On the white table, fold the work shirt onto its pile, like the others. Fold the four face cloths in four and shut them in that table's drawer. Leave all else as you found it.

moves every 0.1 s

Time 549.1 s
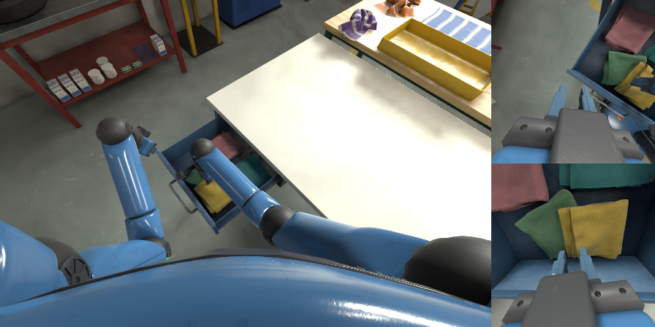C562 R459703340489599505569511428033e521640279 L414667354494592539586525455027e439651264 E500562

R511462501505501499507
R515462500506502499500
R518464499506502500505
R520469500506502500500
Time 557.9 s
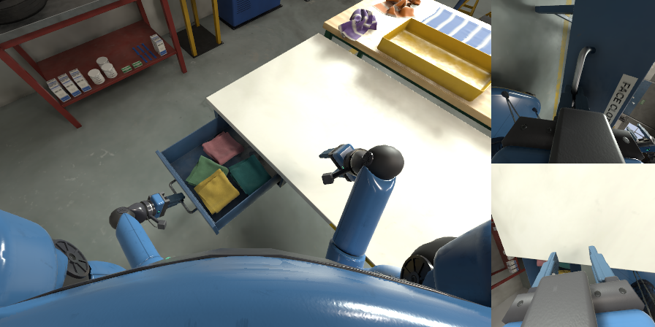C562 R565658333488588546561543434060e552653244 L434718326563557553544418537010e448653242 E500562

L508500507
L513500510
L516500513
L519500516
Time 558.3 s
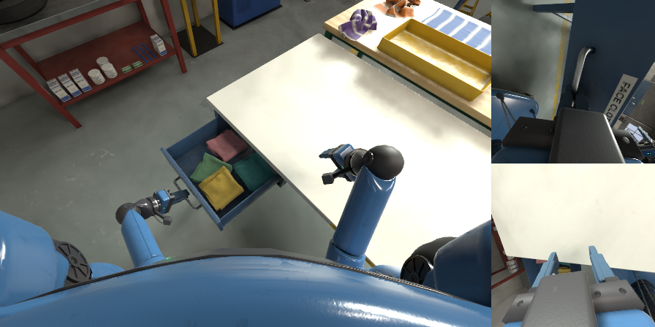C562 R565658333488588546561543434060e552653245 L439718330563557553544418537010e448653241 E500562

L521500517
L521500517
L521500517
L521500517
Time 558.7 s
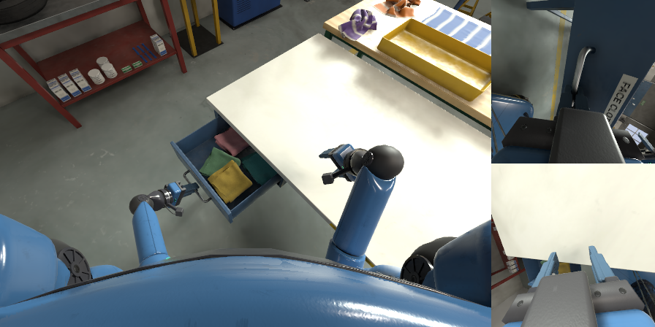C562 R565658333488588546561543434060e552653245 L449718338563558553544418537010e447653242 E500562

L521500517
L521500517
L521500517
L521500517
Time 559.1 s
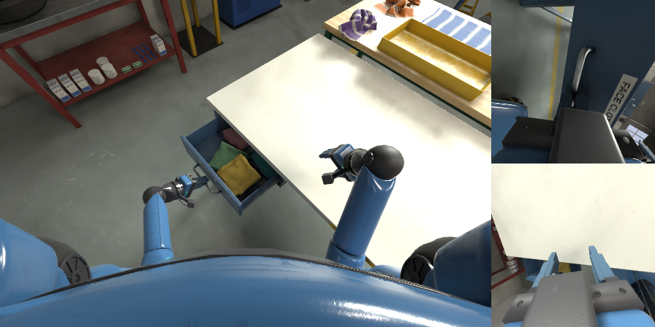C562 R565658333488588546561543434060e552653245 L457718345562558553544418537010e445653245 E500562

L521500517
L521500517
L521500517
L521500517
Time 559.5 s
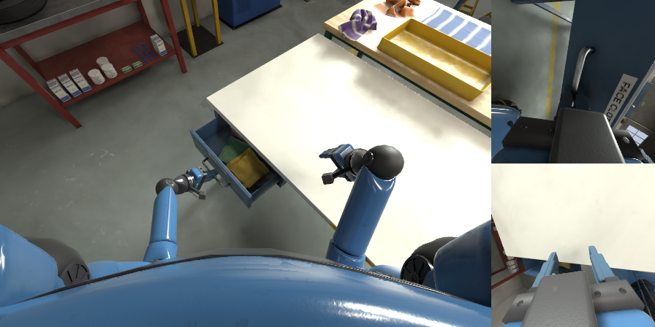C562 R565658333488588546561543434060e552653245 L467718354562557553544418537010e444653250 E500562

L521500517
L521500517
L521500517
L521500517
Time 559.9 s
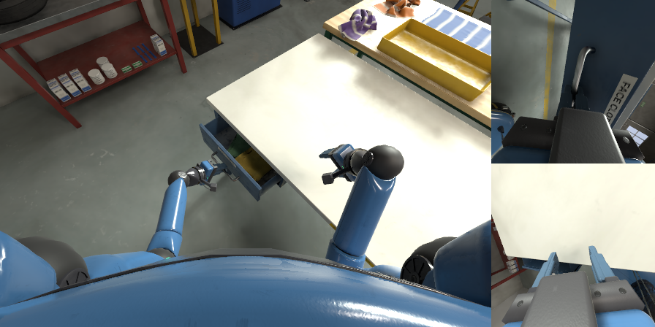C562 R565658333488588546561543434060e552653245 L475718361562557553544418537010e444652257 E500562

L521500517
L521500517
L520500516
L518500515
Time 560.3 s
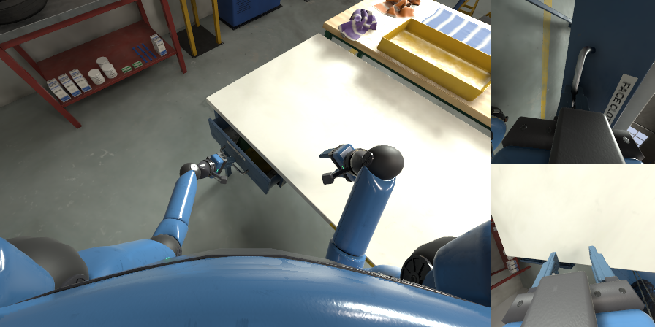C562 R565658333488588546561543434060e552653245 L486718369562557553544418537010e446651265 E500562

L516500513
L513500510
L510500508
L508500506
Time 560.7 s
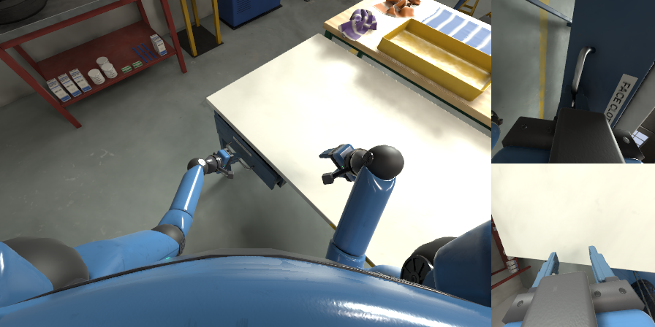C562 R565658333488588546561543434060e552653244 L491718374562557553544418537010e448649271 E500562

L505500503
L502500501
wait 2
L502500501
L503500502
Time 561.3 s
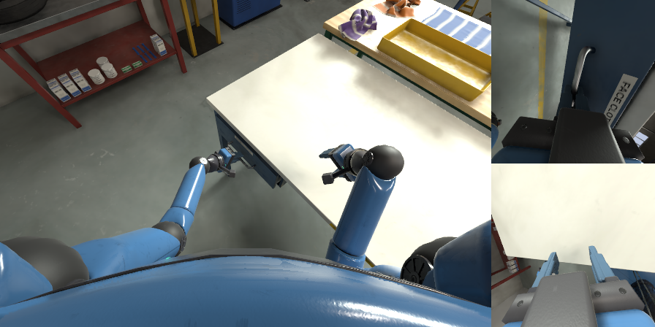C562 R565658333488588546561543434060e552653245 L493718375562557553544418537010e448649272 E500562

L504500503
L504500503
L504500503
L504500503
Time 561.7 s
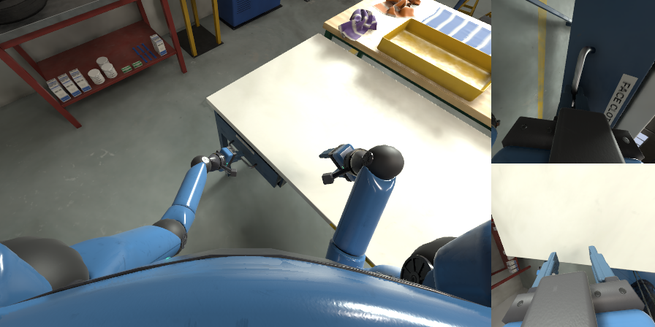C562 R565658333488588546561543434060e552653244 L494718376562557553544418537010e448648274 E500562

L503500502
L503500502
L503500502
L503500502
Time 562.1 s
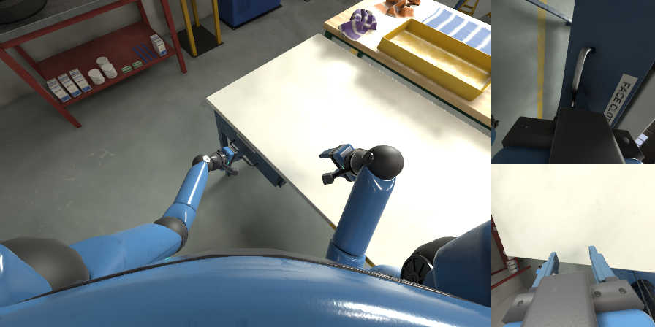C562 R565658333488588546561543434060e552653245 L495718377562557553544418537010e449648275 E500562

L503500502
hold
L502500501
L502500502
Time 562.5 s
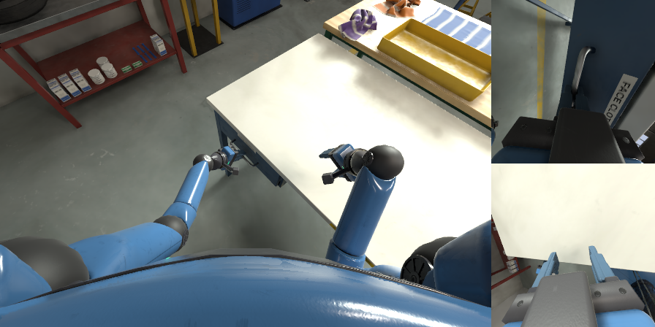C562 R565658333488588546561543434060e552653245 L496718377563557553544418537010e449648276 E500562

L503500502
hold
L504500503
hold
L504500504
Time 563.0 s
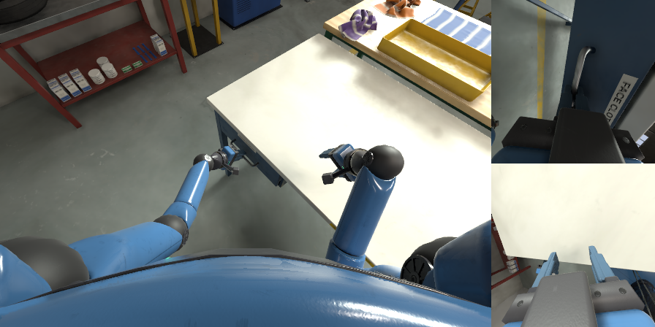C562 R565658334488588546562543434060e553653245 L496718378563557553544418537010e450648276 E500562

hold
L501501501500500500500
hold
hold
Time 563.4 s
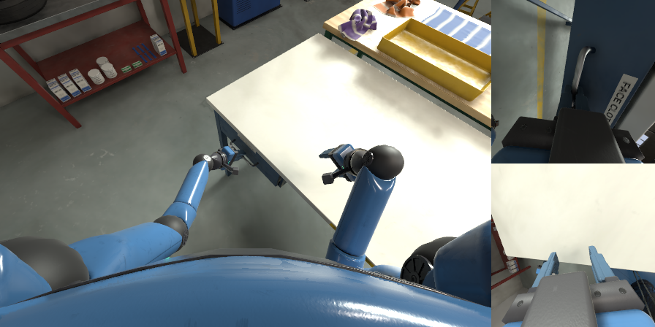C562 R565658333488588546561543434060e552653245 L496718377563558553544418537010e449648276 E500562

L502500501
hold
hold
L500500500
hold
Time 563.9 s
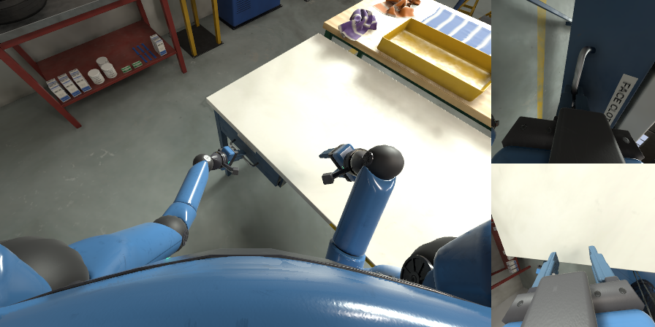C562 R565658333488588546561543434060e552653244 L495718377563558553544418537010e449648276 E500562

hold
hold
hold
L501500500500500500520
hold
L500500500
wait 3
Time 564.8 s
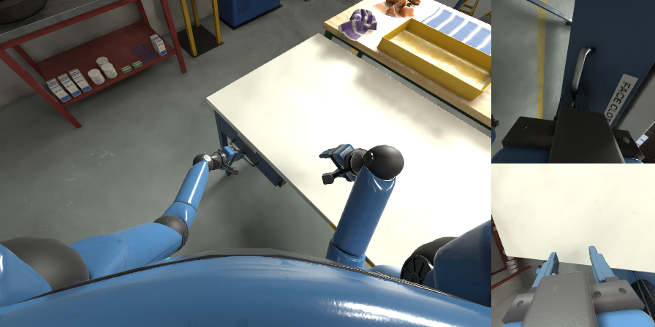C562 R565658333488588546561543434060e552653244 L495718377563558553544418537010e449648276 E500562

hold
hold
hold
hold
L496496497
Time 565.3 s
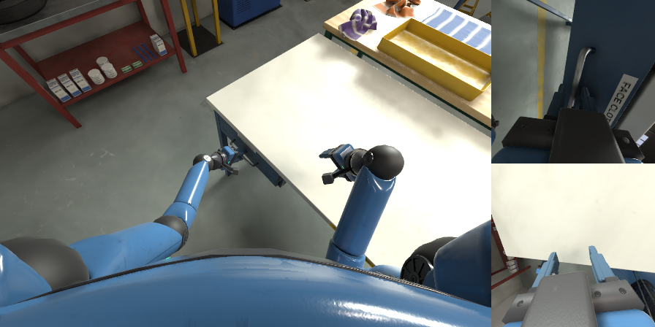C562 R565658333488588546561543434060e552653244 L496718377563558553544418537030e449648276 E500562

L492492493
L487487489500501500505
L483484485
L481483484
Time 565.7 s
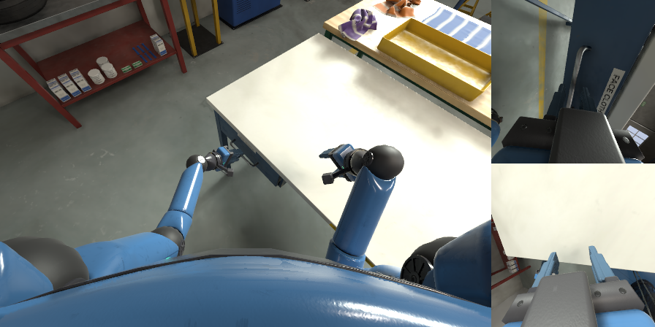C562 R565658333488588546561543434060e552653244 L490713373563558552544418537030e447650267 E500562

L481483485501500501508
L480484486501501503500
L480485486501502503505
L479485487502503503500
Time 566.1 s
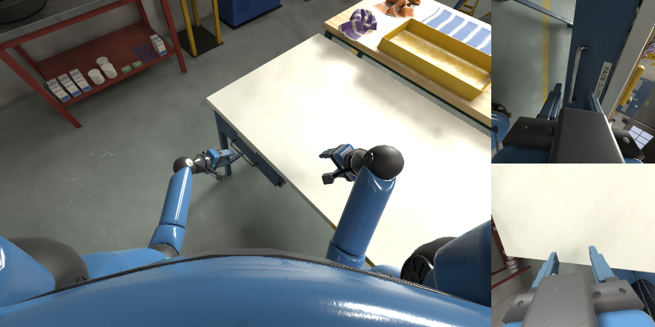C562 R565658333488588546561543434060e552653244 L481705366562559552547419535043e445652257 E500562

L478484488502503504505
L478484489502502504500
L478485489501502504504
L477485490501502504500
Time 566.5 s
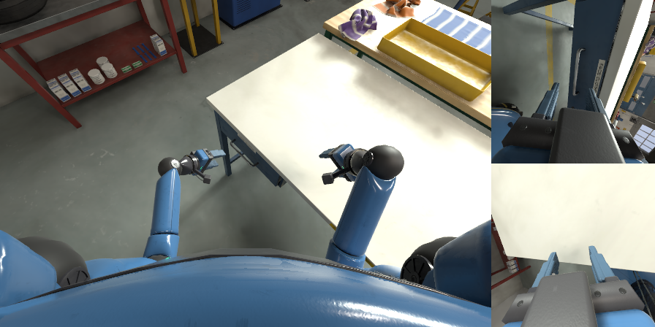C562 R565658333488588546561543434060e552653244 L471698361560561551554422531052e444653251 E500562

L476486490502502503505
L475486491502502503500
L475486492502502504500
L480489493501502503500
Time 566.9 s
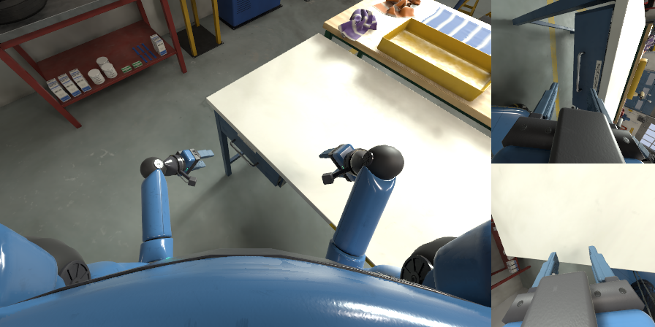C562 R565658333488588546561543434060e552653244 L460692356558563552559424527057e444653248 E500562

L486493496500501502500
L493496499
L498499500500500501506
L500500500
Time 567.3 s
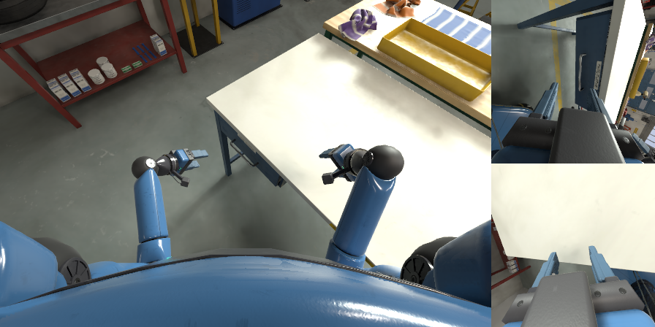C562 R565658333488588546561543434060e552653244 L456690355557564551561425527057e444653248 E500562

hold
hold
L500500500500500500497
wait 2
L500499500500500500507 E498500
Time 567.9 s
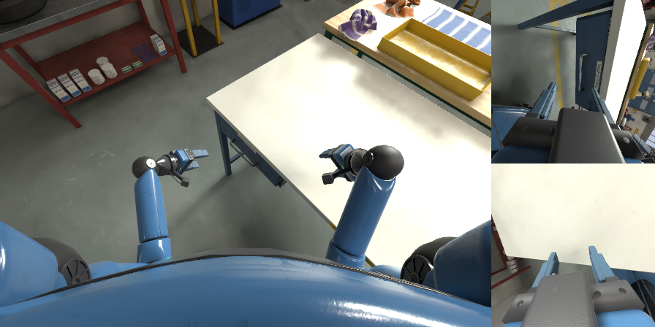C562 R565658333488588546561543434060e552653244 L456690355557565551561425527063e444653248 E500562

E485497
E460490
E429482
E398474
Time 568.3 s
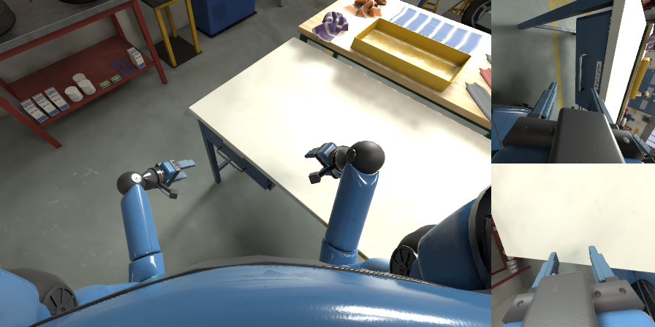C560 R550659341481588544570543444060e550654251 L439690347549565559556425535060e442654239 E492560

E373468
E357464
E351462
E356463
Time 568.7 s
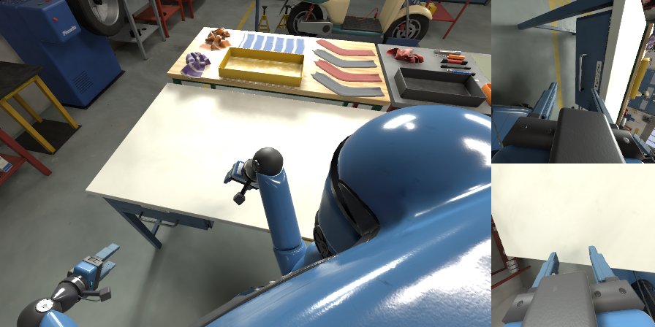C552 R480662349460588526590543493060e530657275 L384693292507565576527425561060e448657204 E458551

E372467
E396474
E428482
hold
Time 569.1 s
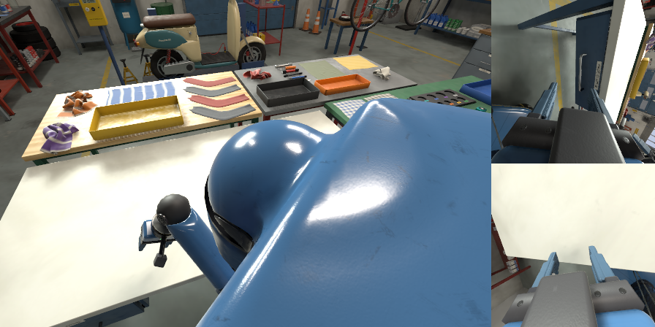C544 R425664324452588504582543537060e505659283 L369696228470565570495425566060e466659182 E429544

hold
hold
hold
hold
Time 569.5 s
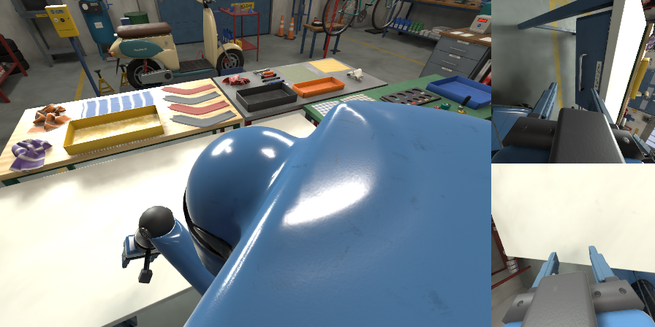C543 R420665320452588501580543541060e502660283 L369696221466565569491425566060e469660180 E426543

hold
hold
hold
hold
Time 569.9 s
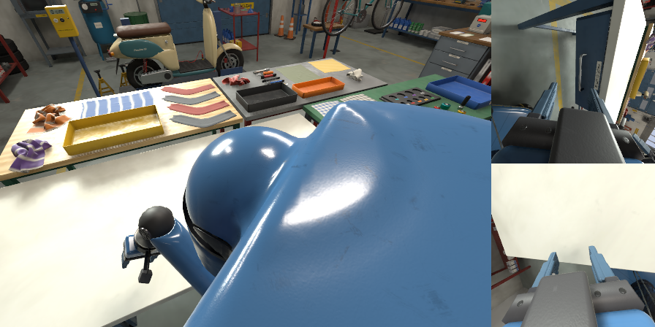C543 R420665320452588501580543541060e502660283 L369696221466565569491425566060e469660180 E426543

hold
hold
hold
hold
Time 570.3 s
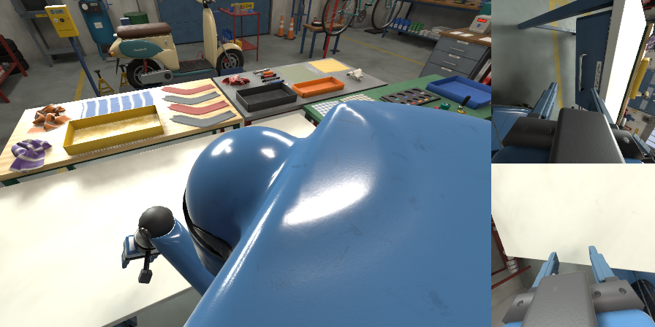C543 R420665320452588501580543541060e502660283 L369696221466565569491425566060e469660180 E426543

done
